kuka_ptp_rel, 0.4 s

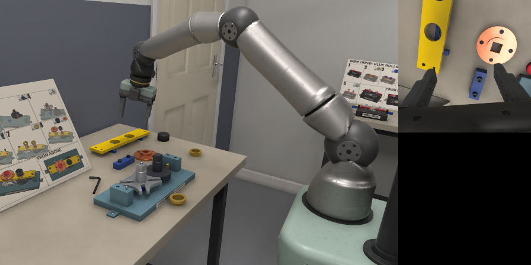R joints 2 47 -15 67 16 57 56, 716 -108 997, 17 1 -98, -95 -26 -17, 76. Torso joints 545. Camera 52 833 1360, 38 -86 -33, -90 -43 8

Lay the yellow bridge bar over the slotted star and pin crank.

PTP_REL {A1 3.13, A2 10.13, A3 -2.29, A4 -15.09, A5 2.94, A6 4.03, A7 10.91}
GRIP(76.3)
